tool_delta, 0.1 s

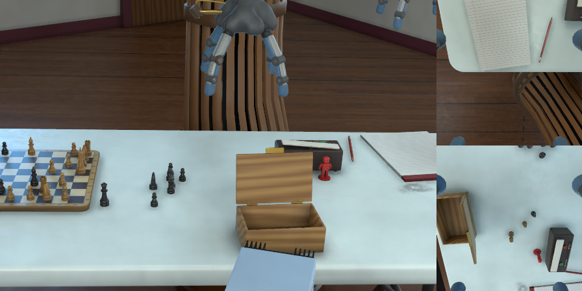R 75 504 1533, 0 100 0, 65 0 76, 195, tips 0 -110 179, 109 0 179, 0 109 179, -109 0 179. L 542 433 1882, 0 100 0, -65 0 -76, 195, tips 0 110 179, 110 0 179, 0 -110 179, -110 0 179. Camera 811, 2 40 92, 100 -4 0

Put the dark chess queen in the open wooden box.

R500500500
